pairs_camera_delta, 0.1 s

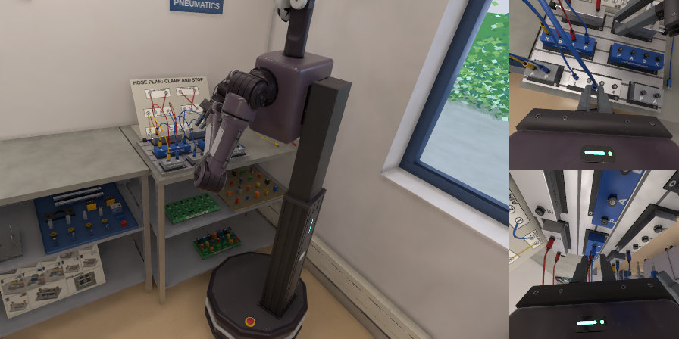R -263 -211 1540, -60 80 2, 73 56 -40, 22. L -193 -130 1421, -51 44 74, 71 -27 65, 11. Base. Camera 1612, 14 -85 -51

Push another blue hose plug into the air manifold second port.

R: position x=+13 y=-10 z=+12 rotation rx=+3.6 ry=-8.3 rz=+0.1 grip=+3 | L: position x=-1 y=-1 z=+2 rotation rx=+0.2 ry=-1.7 rz=-1.0 grip=-11 | base forward=+0 left=+0 turn_left=+0.0
